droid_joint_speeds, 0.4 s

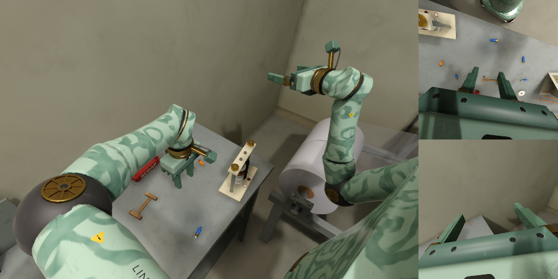R joints 24 2 13 138 148 102 145, 495 -340 1277, 95 -20 -26, -21 -98 0, 110. L joints 97 17 -110 82 -108 87 -127, 491 73 1071, 0 0 -100, -26 96 0, 43. Torso joints 468. Base. Camera 152 254 1594, 56 -46 -69, -63 -78 1

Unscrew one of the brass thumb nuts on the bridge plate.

[0.00, 0.00, -0.01, 0.01, -0.01, 0.01, 0.00, 0.00, 0.00, 0.01, 0.00, 0.01, 0.00, 0.00, 0.00, 0.61, 0.000, 0.098, -0.061, -0.608]
